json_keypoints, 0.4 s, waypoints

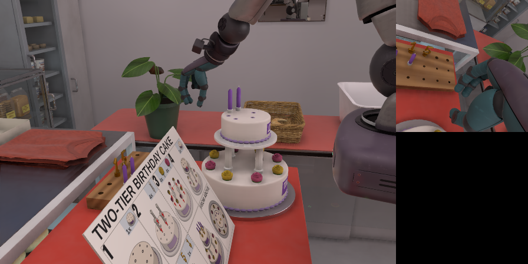R 555 -121 279, 5 -1 -100, 97 -24 5, 25, tips 15 27 124, 23 67 125, 7 67 125, -10 40 65, -22 39 59. Base. Camera 107 727 539, 43 -83 -35, -89 -45 -2
{"arm": {"points": [549.7, -120.5, 398.5, 533.3, -115.8, 277.6, 577.3, -126.9, 279.7], "thumb": [14.7, 26.8, 124.0], "index": [23.3, 67.2, 125.1], "middle": [6.5, 67.3, 124.8], "ring": [-9.6, 40.4, 65.4], "little": [-21.5, 39.1, 58.6]}, "base": [0.0, 0.0, 0.000]}

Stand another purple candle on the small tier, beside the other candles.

{"arm": {"points": [676.6, -66.8, 294.0, 655.3, -64.9, 173.7, 701.3, -68.4, 174.3], "index": [23.4, 67.2, 124.9], "middle": [6.5, 67.7, 124.9], "ring": [-9.6, 40.4, 65.6], "little": [-21.4, 39.1, 59.4]}}
